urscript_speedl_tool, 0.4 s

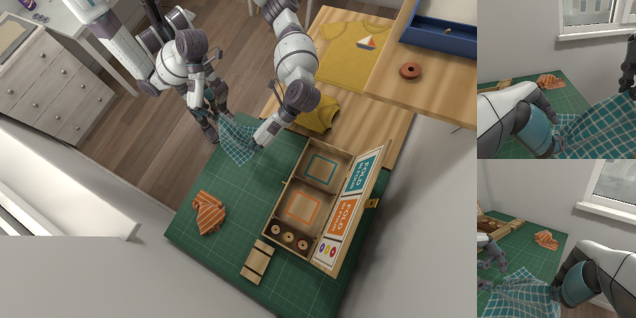R -219 723 445, 28 95 -15, -50 1 -87, 0, tips 22 49 154, 25 67 156, 9 56 79. L -74 786 359, -42 89 18, 49 6 87, 14, tips 21 -34 154, 23 -82 155, 9 -54 93. Base. Camera 1666, -16 93 33, 99 17 0

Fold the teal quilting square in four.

speedl(in_tool([0.000, 0.000, 0.000, 0.00, 0.00, 0.00]), a=5) # right
rq_move(255) # right
set_thumb([0.000, 0.000, 0.000]) # right
set_index([0.000, 0.000, 0.000]) # right
set_middle([0.000, 0.000, 0.000]) # right
speedl(in_tool([0.001, 0.000, 0.086, 0.01, 0.16, 0.02]), a=5) # left
rq_move(224) # left
set_thumb([0.000, 0.000, 0.000]) # left
set_index([0.000, 0.000, 0.000]) # left
set_middle([0.000, 0.000, 0.000]) # left
set_base([0.000, 0.000, 0.000])
